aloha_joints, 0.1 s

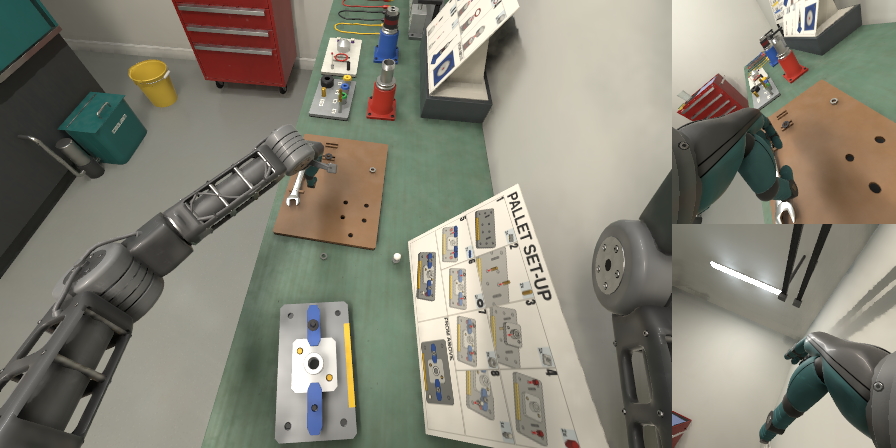R joints 86 12 -16 97 16 -72 24, 604 -151 1692, 90 23 -37, 38 -1 92, 96, tips 15 -12 123, 21 106 124, 4 106 125, -13 107 122. L joints 61 22 -63 70 37 -65 41, 706 114 1001, 0 0 -100, -100 7 0, 17, tips 17 -24 107, 17 -69 108, 6 -44 74, -10 -40 66. Torso joints 450. Base. Head 6 60. Camera 226 7 1597, 49 5 -87, 11 -99 0
[1.073, 0.390, -1.105, 1.228, 0.645, -1.130, 0.717, 0.18, 0.017, -0.024, 0.107, 0.017, -0.069, 0.108, 0.006, -0.044, 0.074, -0.010, -0.040, 0.066, 1.497, 0.213, -0.282, 1.697, 0.279, -1.258, 0.411, 1.00, 0.015, -0.012, 0.123, 0.021, 0.106, 0.124, 0.004, 0.106, 0.125, -0.013, 0.107, 0.122, 0.450, 0.000, 0.000, 0.000, 0.110, 1.050]

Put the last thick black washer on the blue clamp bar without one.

[1.072, 0.392, -1.105, 1.231, 0.646, -1.132, 0.717, 0.18, 0.017, -0.024, 0.107, 0.017, -0.070, 0.108, 0.006, -0.044, 0.074, -0.010, -0.040, 0.066, 1.497, 0.212, -0.282, 1.699, 0.279, -1.260, 0.412, 1.00, 0.015, -0.012, 0.123, 0.021, 0.106, 0.124, 0.004, 0.106, 0.125, -0.013, 0.107, 0.122, 0.450, 0.056, -0.002, 0.000, 0.110, 1.050]
